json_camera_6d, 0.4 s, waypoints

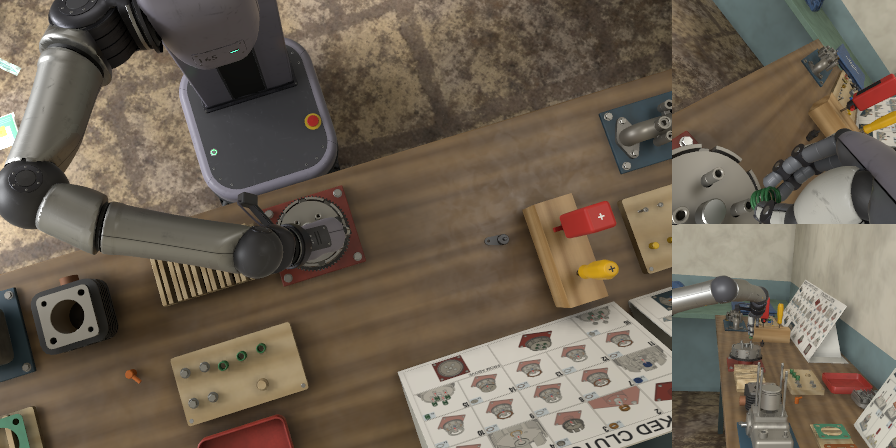R -18 18 990, 0 12 99, 96 -29 4, 9, tips 13 29 105, 20 51 105, 6 51 105, -8 35 49. Base. Camera 1122, 0 -11 -99
{"arm": {"position": [-0.018, 0.018, 0.990], "rotation": [-0.296, -0.949, 0.112, 0.955, -0.293, 0.039], "gripper": 0.009, "thumb": [0.013, 0.029, 0.105], "index": [0.020, 0.051, 0.105], "middle": [0.006, 0.051, 0.105], "ring": [-0.008, 0.035, 0.049]}, "base": [0.000, 0.000, 0.000]}

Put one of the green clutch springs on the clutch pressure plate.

{"arm": {"position": [-0.019, 0.019, 0.993], "rotation": [-0.297, -0.949, 0.108, 0.955, -0.295, 0.037], "gripper": 0.000, "thumb": [0.014, 0.037, 0.102], "index": [0.019, 0.046, 0.104], "middle": [0.005, 0.047, 0.103], "ring": [-0.008, 0.035, 0.049]}, "base": [0.000, 0.000, 0.000]}
